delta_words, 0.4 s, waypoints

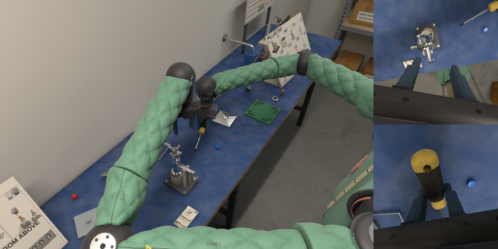R 46 893 935, -5 99 -12, 95 1 -32, 30. L -33 680 713, 0 100 -1, 89 0 46, 52. Base. Camera 965, -2 68 73, 100 3 0

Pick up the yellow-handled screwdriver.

R right 22 up 52 near 7 tipaway 13 ccw 23 tipright 1 close 30 L right 0 B500500500
